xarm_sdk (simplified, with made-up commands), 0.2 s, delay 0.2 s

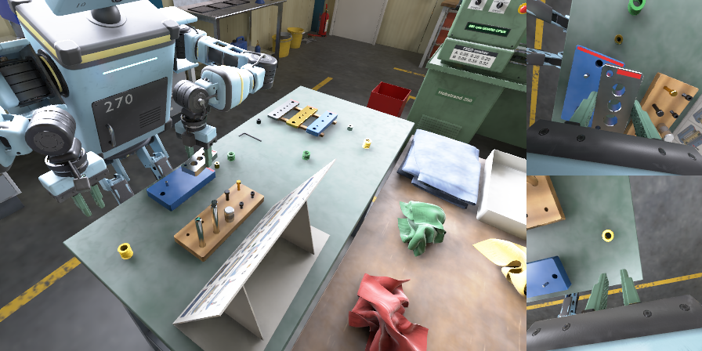R 374 -300 151, 0 0 -100, 6 -100 0, 22. L 386 14 111, 0 0 -100, 98 19 0, 56. Base. Camera 944 -408 660, -44 60 -67, 78 62 4
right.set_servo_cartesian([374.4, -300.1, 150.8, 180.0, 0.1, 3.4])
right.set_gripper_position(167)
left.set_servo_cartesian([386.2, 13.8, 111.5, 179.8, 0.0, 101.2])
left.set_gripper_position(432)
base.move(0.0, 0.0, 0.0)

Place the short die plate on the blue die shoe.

right.set_servo_cartesian([374.1, -300.2, 151.1, 180.0, 0.0, 3.4])
left.set_servo_cartesian([339.4, -29.2, 91.4, 180.0, 0.0, 93.2])
left.set_gripper_position(355)
base.move(0.0, -0.1, 0.0)
